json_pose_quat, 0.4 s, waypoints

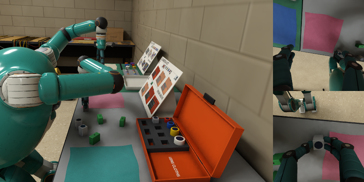R 293 167 41, -1 0 -100, 0 100 0, 25, tips 0 -21 145, 12 21 147, -12 21 146. L 401 328 231, -1 0 -100, 0 -100 0, 126, tips 0 75 145, 12 -74 147, -12 -74 147. Base. Camera 250 -939 518, 27 90 -34, 96 -27 5
{"right": {"position": [0.293, 0.167, 0.041], "rotation": [0.004, -0.001, -1.000, 0.002], "gripper": 0.025, "thumb": [0.000, -0.021, 0.145], "index": [0.012, 0.021, 0.147], "middle": [-0.012, 0.021, 0.146]}, "left": {"position": [0.401, 0.328, 0.231], "rotation": [0.001, -1.000, -0.001, 0.004], "gripper": 0.126, "thumb": [0.000, 0.075, 0.145], "index": [0.012, -0.074, 0.147], "middle": [-0.012, -0.074, 0.147]}, "base": [0.000, 0.000, 0.000]}

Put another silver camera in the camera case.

{"right": {"position": [0.293, 0.167, 0.047], "gripper": 0.010, "thumb": [0.000, -0.013, 0.143], "index": [0.012, 0.014, 0.145], "middle": [-0.012, 0.016, 0.145]}}
